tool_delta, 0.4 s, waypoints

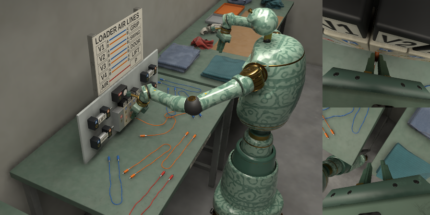R 396 1009 2136, -20 98 -7, -32 0 95, 26. L -142 1155 1586, -40 89 21, 45 -1 89, 11. Base. Camera 1234, 1 57 82, 100 -1 0

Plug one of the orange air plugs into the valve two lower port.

R500500500 L498501499500500500511 B500500501
